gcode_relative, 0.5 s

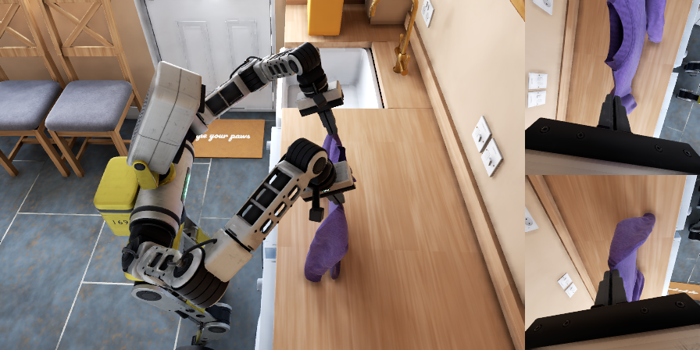R 507 -123 1286, 39 22 -89, -91 -2 -41, 2. L 510 104 1285, 39 -21 -90, -91 5 -41, 2. Base. Camera 387 -644 1998, -6 64 -77, 100 4 -4

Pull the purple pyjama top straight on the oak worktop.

T1 G91 G1 X2.7 Y-3.1 Z53.5 A0.5 B-9.7 C3.4 S2.7
T2 G91 G1 X3.7 Y-2.6 Z53.1 A-0.9 B-9.4 C-3.2 S2.2
